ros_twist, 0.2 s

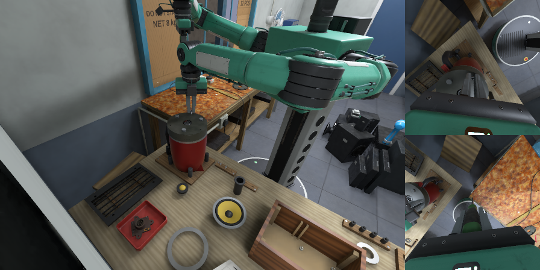R 499 -296 401, 0 0 -100, -26 -97 0, 29. L 570 -63 240, 0 0 -100, -93 37 0, 8. Base. Camera 837 516 602, -39 -69 -61, -88 46 4

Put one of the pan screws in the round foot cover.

right_twist: {linear: {x: 0.000, y: 0.000, z: 0.000}, angular: {x: 0.00, y: 0.00, z: 0.00}}
right_gripper: {position: 0.000}
left_twist: {linear: {x: 0.002, y: 0.005, z: -0.017}, angular: {x: 0.00, y: 0.00, z: 0.00}}
left_gripper: {position: 0.000}
cmd_vel: {linear: {x: 0.000, y: 0.000}, angular: {z: 0.00}}
